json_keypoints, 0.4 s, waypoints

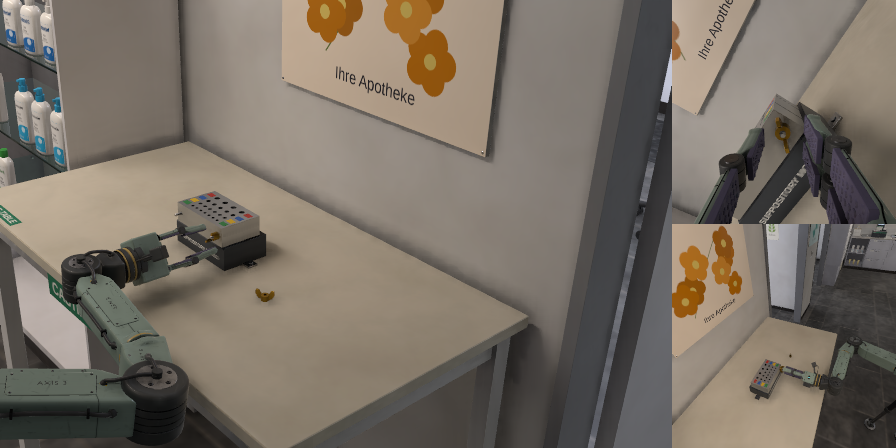R 857 173 72, 100 -1 -2, -2 -53 -85, 36. Base. Camera 35 -1070 837, 62 65 -44, 74 -68 4
{"arm": {"points": [736.8, 173.3, 74.7, 857.3, 187.5, 96.1, 856.3, 157.7, 48.8]}, "base": [0.0, 0.0, 0.000]}

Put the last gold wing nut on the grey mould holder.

{"arm": {"points": [729.0, 121.1, 147.9, 847.1, 133.4, 114.9, 825.0, 104.5, 72.4]}, "base": [0.2, 0.1, 0.000]}
